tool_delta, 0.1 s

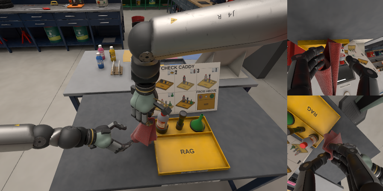R 6 414 311, 1 100 -1, -65 0 -76, 2, tips 0 -20 143, 23 -6 144, 0 0 146, -23 -6 144. L -82 562 330, 75 56 35, -29 -20 94, 57, tips 0 38 145, 23 -37 146, 0 -37 147, -23 -37 147. Base. Camera 678, 0 68 73, 100 0 0

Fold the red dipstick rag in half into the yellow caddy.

R500500500500500500498t500506498i500501500m500494497r500499500 L503498521494495498499t500500501i500501500m500500499r500501500 B500500500
